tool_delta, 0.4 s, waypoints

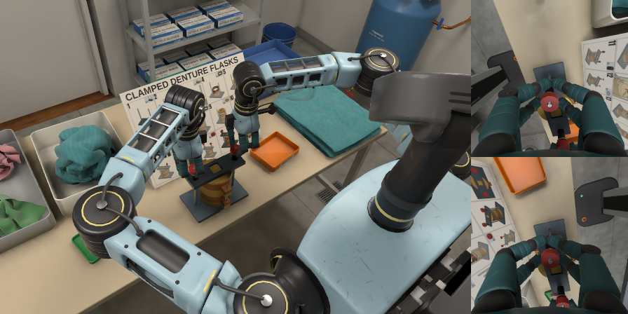R 65 719 697, 0 100 0, 40 0 -92, 0, tips 19 -11 127, 19 5 125, -19 22 131, -19 -19 130. L -75 720 603, 0 100 1, -37 -1 93, 0, tips 19 10 127, 19 -5 125, -19 -20 131, -19 21 131. Base. Camera 900, 5 74 67, 100 -7 0

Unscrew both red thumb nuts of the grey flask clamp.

R492483498501500372500t500501500i500500500m500482494r500517494 L490483500501500372500t500499500i500500500m500518493r500481493 B500500500
